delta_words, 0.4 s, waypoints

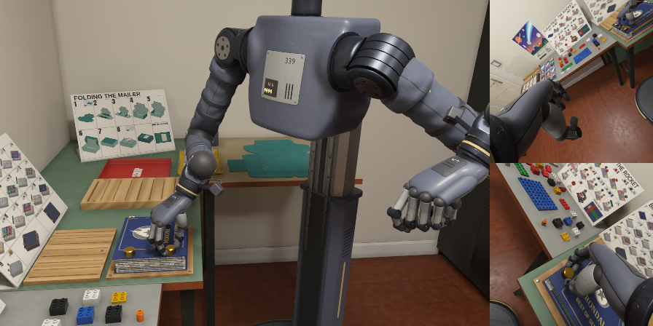R -175 561 892, 0 100 0, -81 0 -58, 22, tips 11 28 124, 24 65 125, 5 64 124, -10 43 56, -22 42 51. L 289 328 575, 0 100 0, 98 0 21, 22, tips 16 -21 107, 17 -73 108, 6 -44 74, -10 -40 66, -21 -39 60. Base. Camera 631, 1 35 94, 100 -2 0

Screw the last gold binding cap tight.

R left 1 ccw 36 open 15t503493501i500507500m501508501r500497508l501497507 L right 0 close 1t500500500i500500500m500500500r500500499l500500500 B500500500
